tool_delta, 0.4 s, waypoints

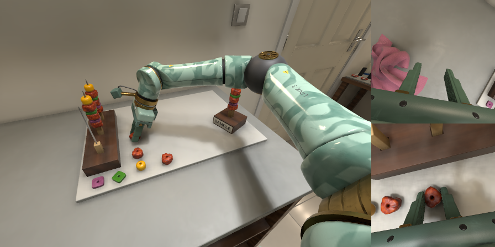R -175 371 403, -40 91 -15, -36 0 93, 30. L -548 152 97, -28 90 32, 74 -1 67, 44. Base. Head -37 39. Camera 402, 0 62 78, 100 0 0

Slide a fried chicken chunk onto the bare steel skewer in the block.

R508498489498500505495 L500500500500500500500
